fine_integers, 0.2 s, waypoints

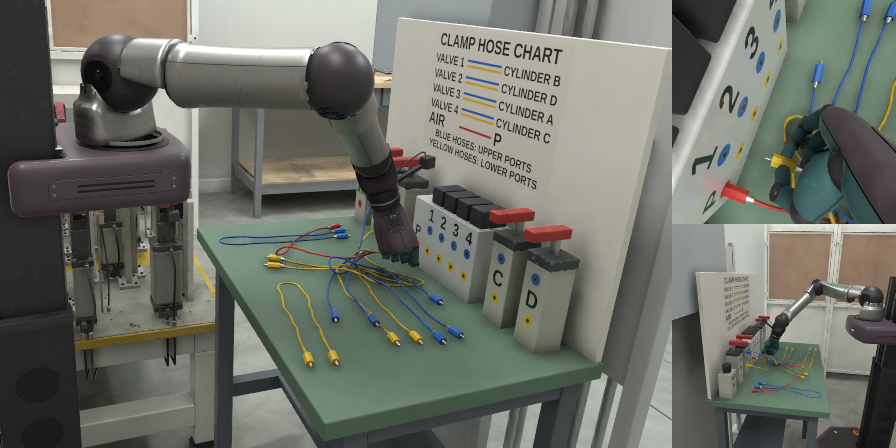R 608 -52 907, 50 46 -74, -8 -82 -56, 1, tips 18 35 106, 18 57 109, 7 45 62, -10 43 56, -22 42 51. Base. Camera -162 -1027 1393, 49 81 -33, 86 -50 7
60800,-5186,90694,-24859,3035,-6296,78,1750,3536,10640,1850,5722,10868,660,4505,6223,-996,4267,5571,-2179,4204,5091,0,0,0

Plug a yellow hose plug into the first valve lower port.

61616,-4860,90030,-24713,3189,-6355,0,2146,6184,8638,2438,3085,8748,662,4507,6215,-1009,4295,5558,-2129,4153,5152,17,-1,-1
